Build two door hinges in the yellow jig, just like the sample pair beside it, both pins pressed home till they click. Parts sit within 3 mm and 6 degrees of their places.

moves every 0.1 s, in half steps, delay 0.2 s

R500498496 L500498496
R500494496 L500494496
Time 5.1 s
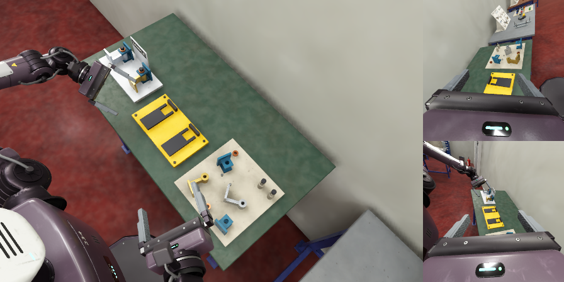C564 R485645282472536589587470539110e540674186 L440695375587538467452544424110e340637329

R500484496e500486500 L500482496e500484502
R498468496e500470498 L498466498e502466504
R498454496e500456502 L498454498e502458502
R500448496e502452506 L500448496e500460500
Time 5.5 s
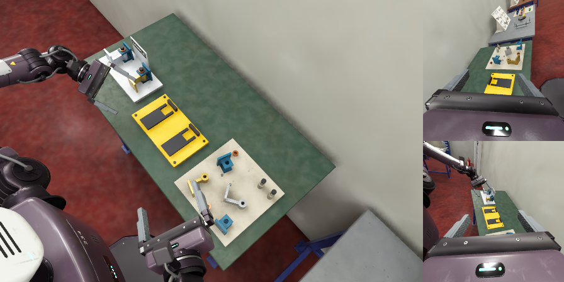C564 R485642282472536589587470539110e540673186 L440692375587538467452543424110e340636329

R500450496e502454504 L500450496e500460500
R500458496e500462500 L500458496e500462502
R500460496e500462498 L500458496e500460504
R500458496e500460498 L500456496e502458504
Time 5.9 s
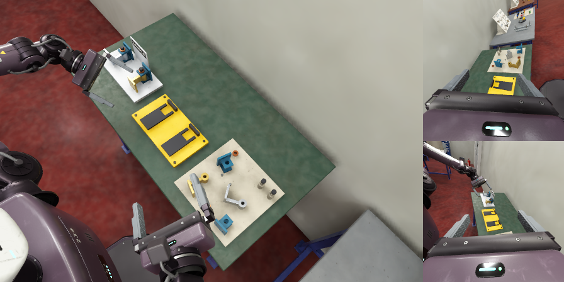C564 R485632282472536589587470539110e540662187 L440682375586538467452543424110e340626329

R500460496e500462500 L500458496e502460504
R500462496e500464500 L500462496e502462504
R500470496e498472496 L500470498e502464506
R500484496e498486494 L500484498e503478508
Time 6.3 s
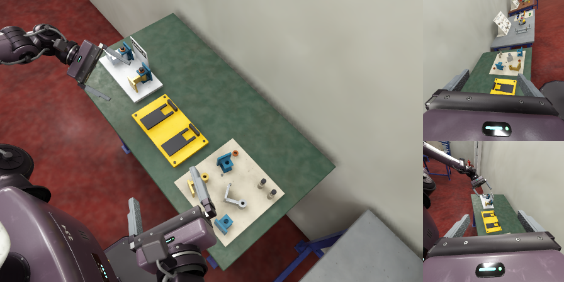C564 R485624282472536589587470539110e540653186 L440674375586538467452543424110e340617329

hold
hold
hold
R498498494
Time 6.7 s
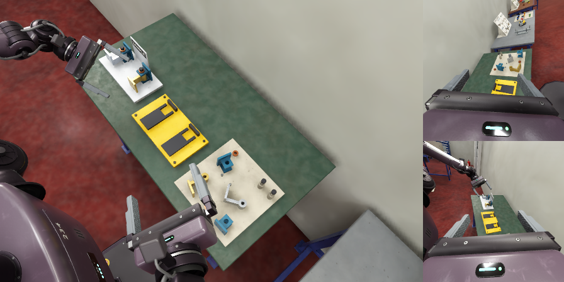C564 R485620282472536589587470539110e539649186 L440671375586538467452543424110e340612329

L500496494500500500460
L511506481500500502460
L525518466500502506460
L542530448499502510500
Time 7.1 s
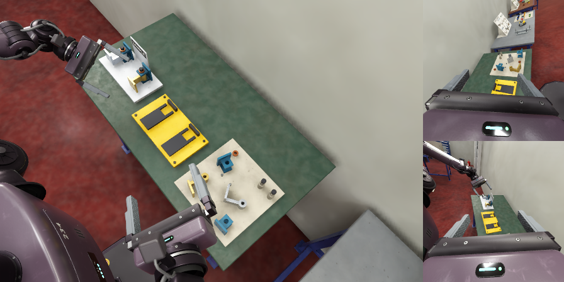C564 R485620282472536589587470539110e539649186 L441671375586538467452543424110e340612329

L557538433499502512500
L562544425499504514460
L564546423499504514460
L564546423499502514460
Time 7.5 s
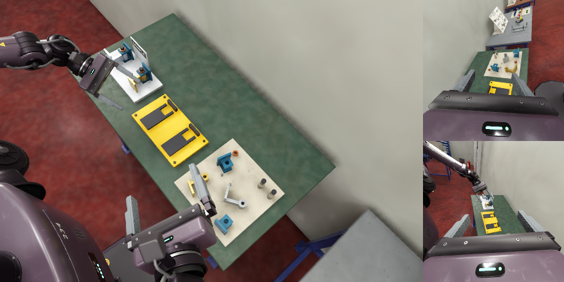C564 R485620282472536589587470539110e539649186 L451678363583544465447539424076e342611332

L562544423497502514469
L562544423497504514500
L562546425499504516500
L562546423499504516500
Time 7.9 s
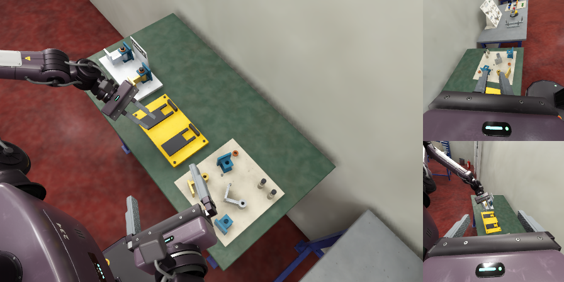C564 R485620282472536589587470539110e540649186 L465689347576552462441531425023e348615340

L562544423499502514500
L562544423499502514500
L562546423499504514500e577626538
L564546425499504514500e595618529
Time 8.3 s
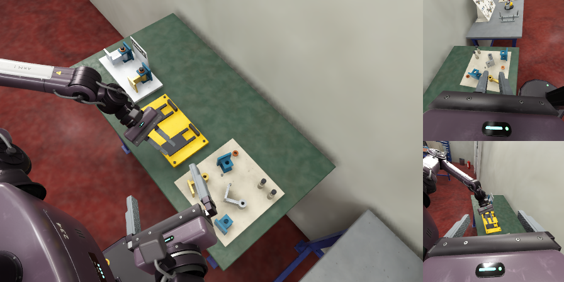C564 R485620282472536589587470539110e540649186 L480700330569560460436523426023e357634353

L564544425499504514500
L562544423497504516500
L562544423499502516500
L560544425499502514500
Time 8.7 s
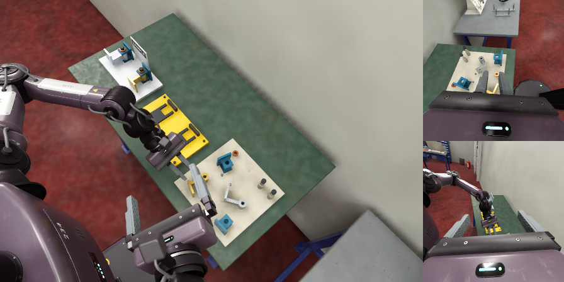C564 R485620282472536589587470539110e540649186 L494710314560567456432515428023e376659359

L557542429499504512500
L551542434499502512500
L549544438499502510500
L544550446499502508500
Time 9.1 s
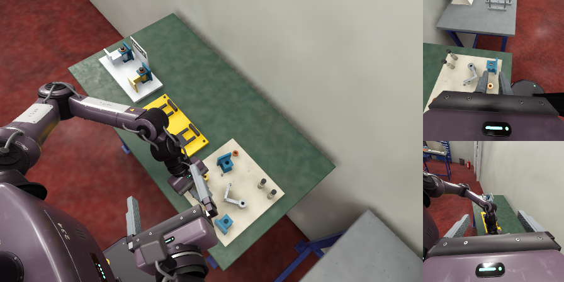C564 R485620282472536589587470539110e540649186 L508720298552572454429506430023e399674357

L538554453499502508500
L525550466
L515544481500500502500
L503528492
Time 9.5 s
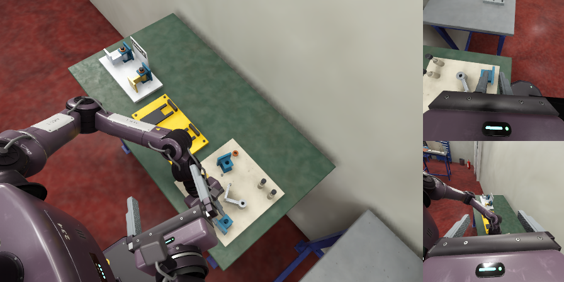C564 R485620282472536589587470539110e540649186 L517732287546575452427500431023e416681350

hold
hold
hold
hold
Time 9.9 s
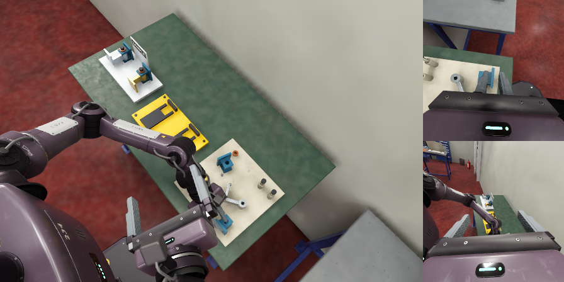C564 R485620282472536589587470539110e540649186 L519737285545576453428500431023e418683347

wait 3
L496496500
hold
L498498500
hold
L500506498
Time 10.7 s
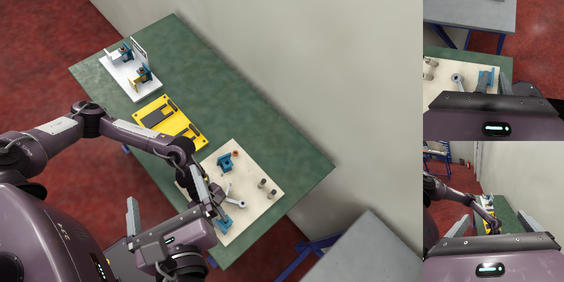C564 R485620282472536589587470539110e539649186 L519736285545575453428500431023e418683348

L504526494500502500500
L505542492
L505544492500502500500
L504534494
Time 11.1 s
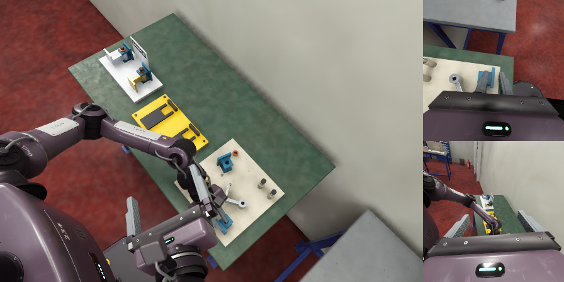C564 R485620282472536589587470539110e539649186 L520741285545576452427500432023e419684347

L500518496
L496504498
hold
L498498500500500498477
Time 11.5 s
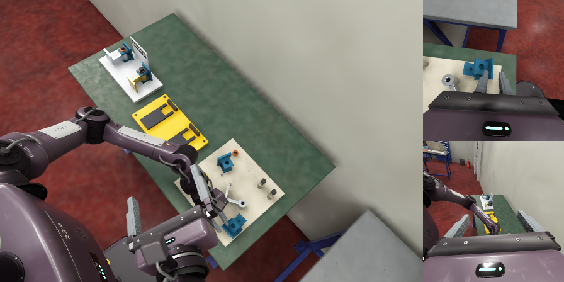C564 R486620282472536589587470539110e540649186 L521747283544576452427500432023e420686344

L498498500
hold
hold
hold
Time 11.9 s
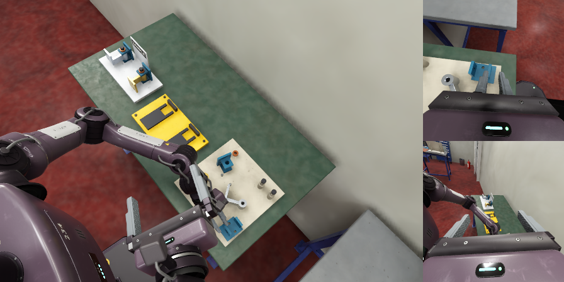C564 R485620282472536589587470539110e540649186 L521747283545575452426500432023e420686344

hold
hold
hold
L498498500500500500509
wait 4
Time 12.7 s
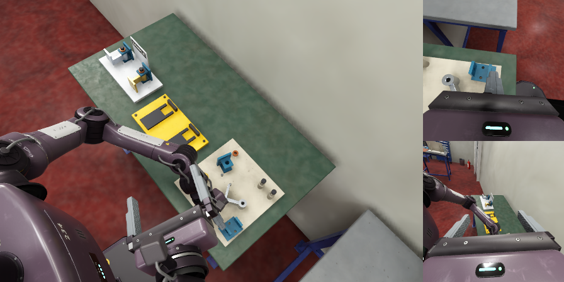C564 R485620282472536589587470539110e539649186 L521747284545575452427500432000e420686344

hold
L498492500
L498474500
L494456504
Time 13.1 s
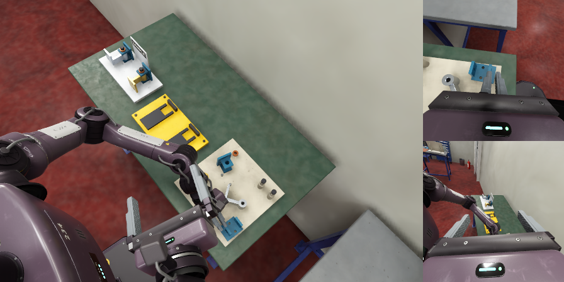C564 R485620282472536589587470539110e539649186 L521747284545575452427500432008e420686344

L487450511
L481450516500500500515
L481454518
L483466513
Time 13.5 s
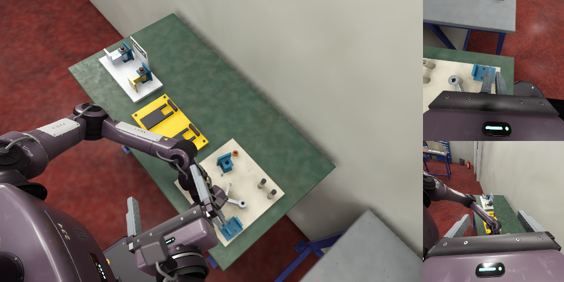C564 R486620281472536589587470539110e539649186 L520739285545575452427500432008e419684347

L489484507
L496494502
hold
hold
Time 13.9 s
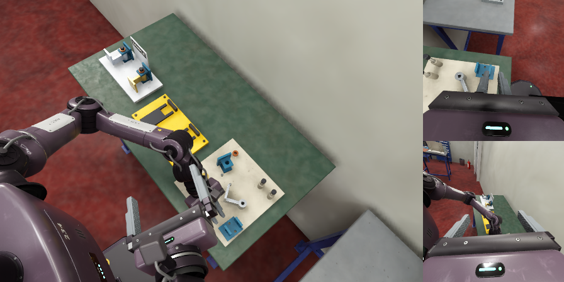C564 R485620282472536589587470539110e539649186 L517732288545575452427500432019e417681350

hold
hold
L498502496510508499528
L498504494522518498500
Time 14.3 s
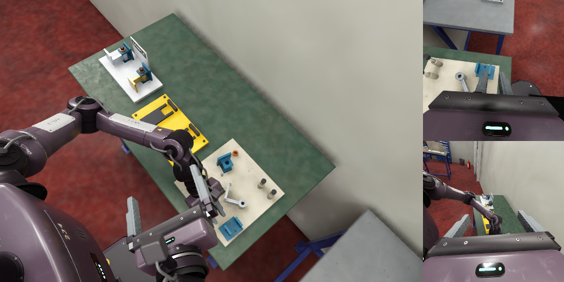C564 R485620282472536589587470539110e539649186 L517732288545575452427500432023e417681350

L499504492534528497500
L499508492542534497500
L499508490546538496500
L499508490548538496500
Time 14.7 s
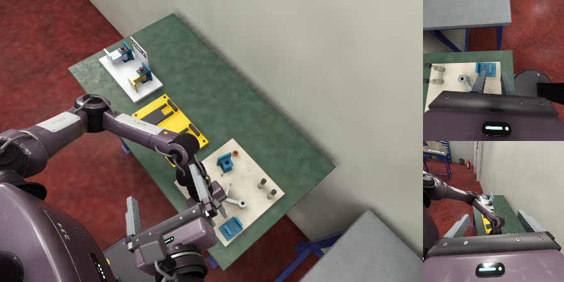C564 R485620282472536589587470539110e540649186 L517733287539583460417514446040e423678350

L499506492548538496500
L499504492548538496500
L499504492548538494500e568452476
L501504492548538494500e574428476
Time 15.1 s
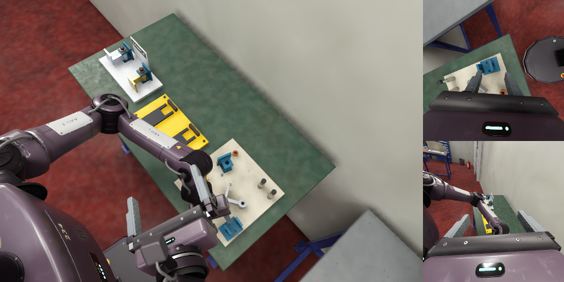C564 R485620281472536589587470539110e540649186 L517735285533593482407530480051e436672347

L502502494548538496500e579414466
L502502494548538496500e576416452
L502502494548538496500e567430440
L504500494548536496500
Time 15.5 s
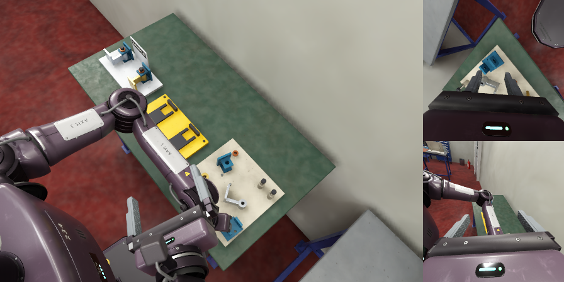C564 R485620282472536589587470539110e540649186 L518736283534594503407534515051e452658341

L504500494546536496500
L503500492546538496500
L503500492544536494500
L503502492540532495500
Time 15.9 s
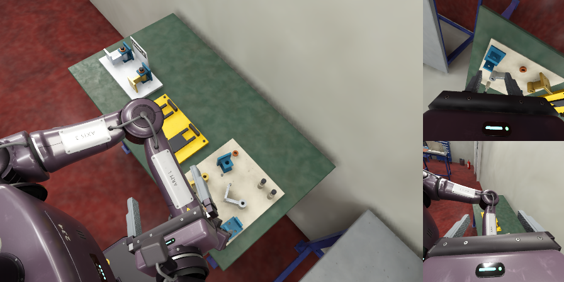C564 R486620281472536589587470539110e540649186 L520737282541588525418524552051e465648327

L508516495536528497500
L510532497530524498500
L508540501518514497500
L506540505508506497500
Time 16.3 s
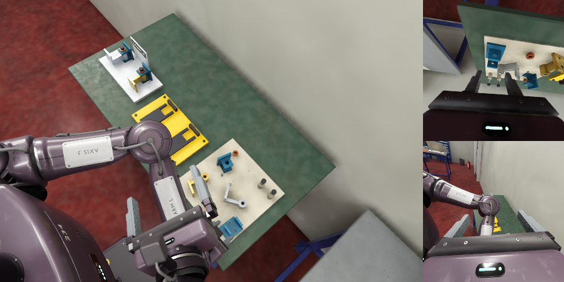C564 R485620281472536589587470539110e540649186 L522739280553575540436504577051e471647314

L502524504502502500500
L498506502
hold
hold
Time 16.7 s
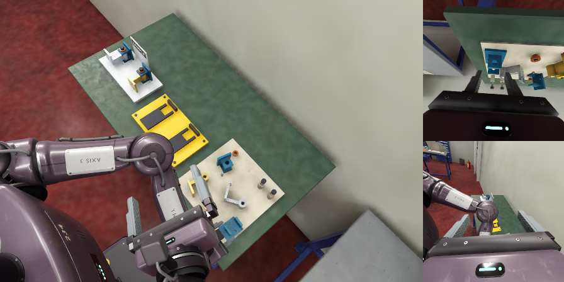C564 R486620282472536589587470539110e540649186 L524746281556572542440499580051e472650309

hold
hold
L502514504
L507530507e494524504
L509538511e491532513
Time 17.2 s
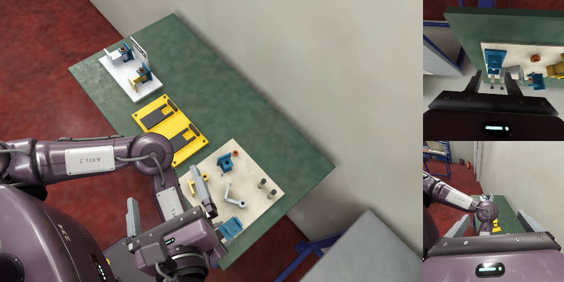C564 R485620281472536589587470539110e540649186 L524746281556572542440499580051e472650309

L511540513e492528505
L509536509
L504526504500502498500
L500514502
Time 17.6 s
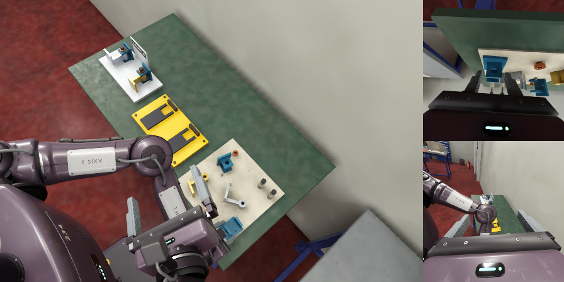C564 R486620282472536589587470539110e540649186 L526754283555572542440499580051e470656310

hold
hold
L496498500500500500460
L496498500500500500460
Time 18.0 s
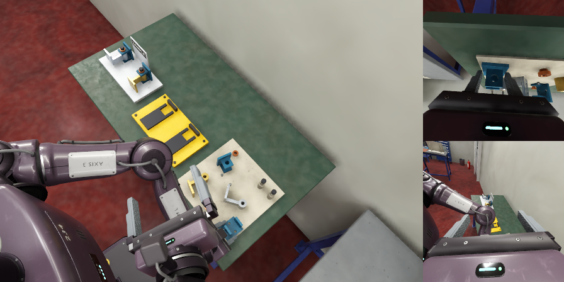C564 R486620281472536589587470539110e540649186 L528758284556571542440500580051e470658309

L498498500500500500460
hold
L496498500500500500460
L496498500500500500464
hold
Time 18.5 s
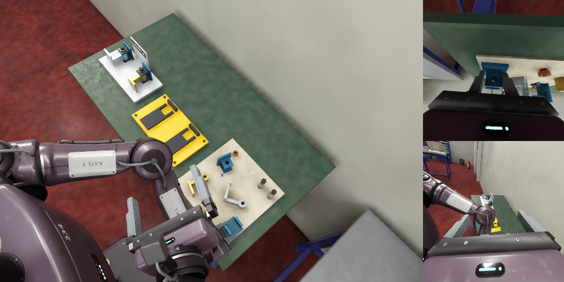C564 R485620281472536589587470539110e540649186 L527758284556571542440500580035e470658309

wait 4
L496476500
L496456502498498498500
L496446506494492495500
L491442513489484489500
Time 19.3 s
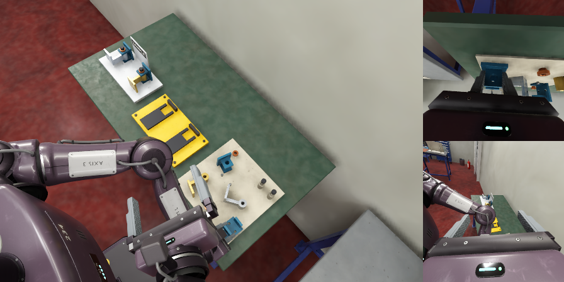C564 R486620281472536589587470539110e540649186 L527758284556572542441499580036e470657309

L488444521483476483500
L484450527476468480500
L480450532472462476500e476506550
L481448534470460472500e480492548
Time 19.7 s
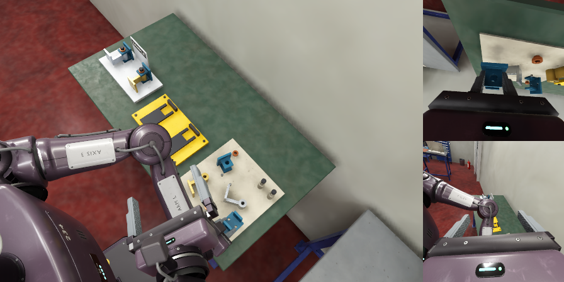C564 R486620281472536589587470539110e540649186 L526747286556572542434508575036e469652317

L479448538468458473500e489460535
L477450540468458473500e494438525
L473460544468458474500e492432525
L470468551468458474500e488432527
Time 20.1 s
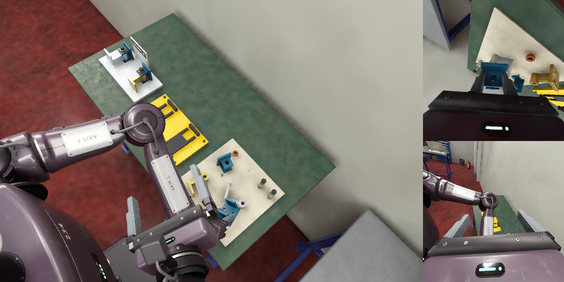C564 R485620282472536589587470539110e540649186 L523736293557571542420536548036e465648327

L467476561468456473500e477448536
L465482565468456473500
L461490567468458474500
L462492571468458474500
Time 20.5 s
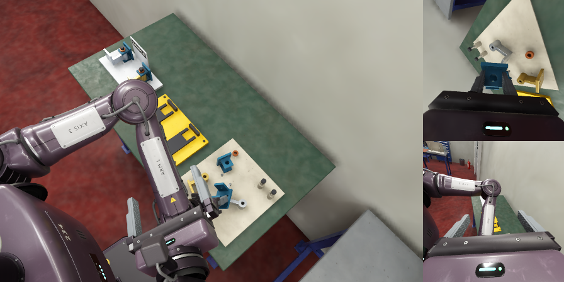C564 R486620281472536589587470539110e540649186 L516728305557570543421562504036e462635333

L460494571468458473500e424512574
L459494569470458472500e415512569
L461492569470458472500
L461490569468458473500
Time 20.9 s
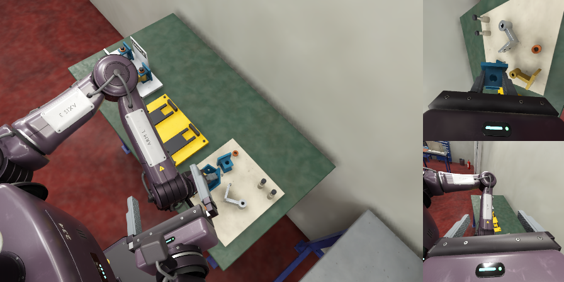C564 R485620282472536589587470539110e540649186 L508727321557570544440571464036e448635349

L459496569468458474500
L460494573468458474500
L456496578468458474500e380496532
L454496582470460472500e358518526
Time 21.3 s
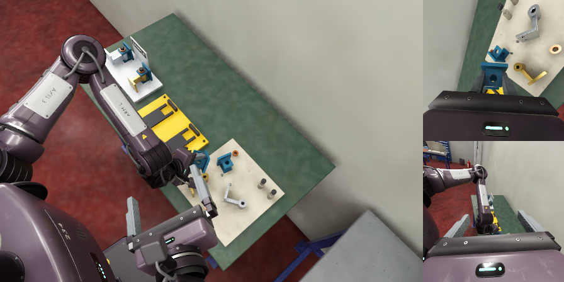C564 R485620282472536589587470539110e540649186 L501726334557569545467569435036e426635361

L451500588472462474500e350534506
L447502593472464476500e363528493
L449504594474466478500e386522483
L451506594478468480500e410516479
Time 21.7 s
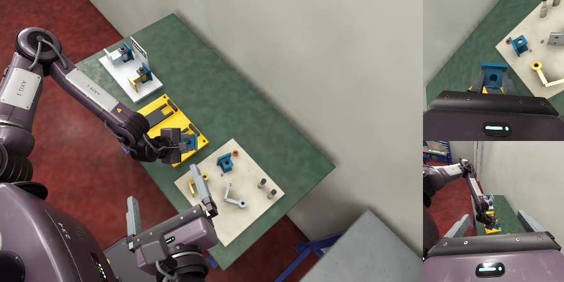C564 R485620282472536589587470539110e540649186 L492726352556570546504553415036e396638366

L451508592480472482500
L451508590481472484500
L449508592479472484500
L451508590480472482500
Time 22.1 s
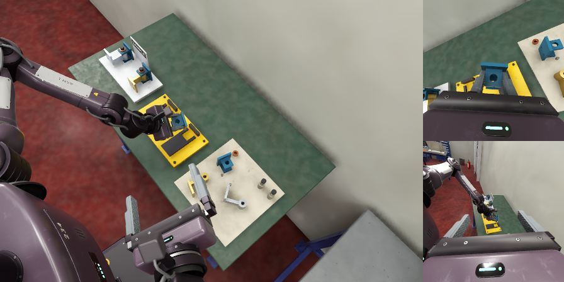C564 R485620282472536589587470539110e540649186 L480728376555570546535530412036e374641362

L454510580483474483500
L461514567485478487500
L472528552489484489500
L479544536491488493500
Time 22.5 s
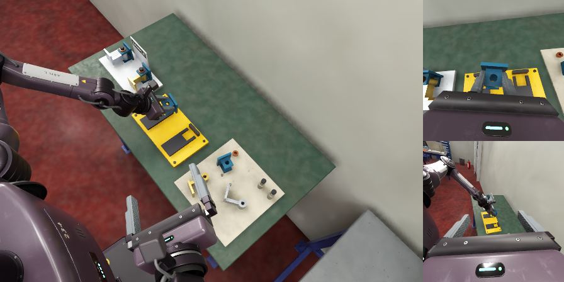C564 R485620282472536589587470539110e540649186 L469731396554570546556511418036e366641358

L489546517496494496500
L496536502500498498500
L498520496
hold
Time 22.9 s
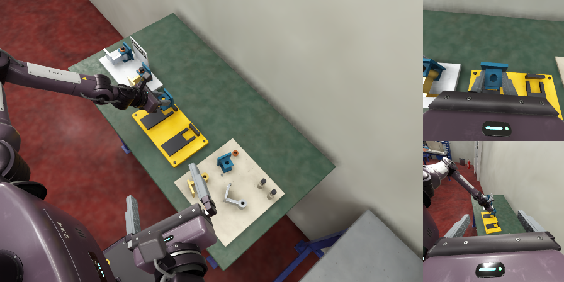C564 R485620282472536589587470539110e540649186 L465739405554570546564502423036e369643359

hold
hold
hold
hold
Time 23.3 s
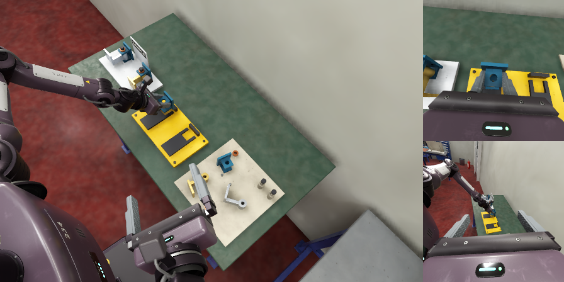C564 R485620282472536589587470539110e540649186 L464743405554570546564501423036e370644360

hold
L502494494
hold
hold
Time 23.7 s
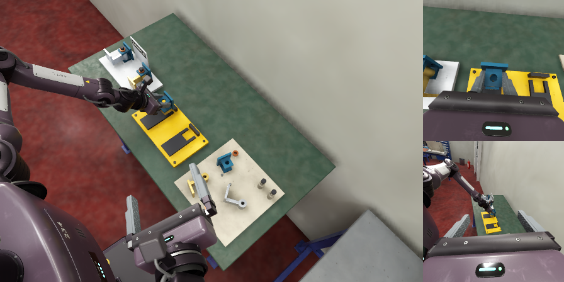C564 R485620282472536589587470539110e540649186 L465743405554570546564502423036e370644360

hold
L498502498506500502500
L496510500510500505500
L500516500513500507500
